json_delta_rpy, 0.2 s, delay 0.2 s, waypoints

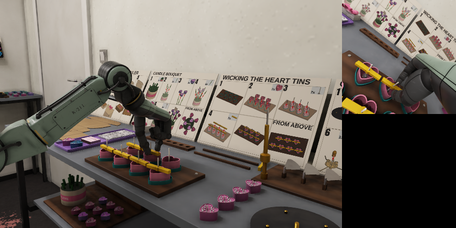R 534 -79 63, 6 0 -100, 100 -2 6, 8, tips 20 37 149, 21 76 150, 8 52 84, -13 50 76. Base. Camera -26 -736 329, 68 71 -19, 72 -70 0

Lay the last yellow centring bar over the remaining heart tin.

{"arm": {"position": {"x": -0.7, "y": 0.7, "z": 7.0}, "rotation": {"roll": 0.1, "pitch": 0.0, "yaw": -0.7}, "thumb": {"thumb_x": 0.1, "thumb_y": -0.2, "thumb_z": 0.0}, "index": {"index_x": -0.1, "index_y": -0.3, "index_z": 0.0}, "middle": {"middle_x": 0.0, "middle_y": -0.2, "middle_z": 4.9}, "ring": {"ring_x": 0.0, "ring_y": -1.6, "ring_z": 3.6}}, "base": {"forward": -0.5, "left": 0.0, "turn_left": 0.0}}
